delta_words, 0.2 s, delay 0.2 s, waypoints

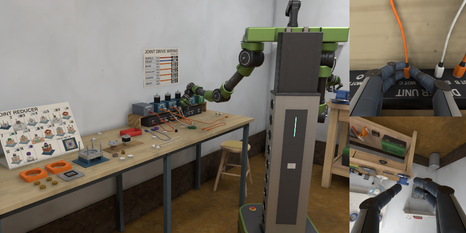R 1216 351 2355, 44 60 67, -89 23 38, 24, tips 0 -21 145, 12 20 147, -12 20 146. L 62 589 2467, -12 98 14, -77 0 -64, 6, tips 0 10 143, 12 -13 145, -12 -13 146. Base. Camera 1443, 0 24 97, 100 0 0

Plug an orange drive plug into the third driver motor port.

R right 1 tipaway 0 open 1t500500500i500501500m500500500 L left 1 down 1 away 1 tipaway 0 open 16t500511502i500492501m500493500
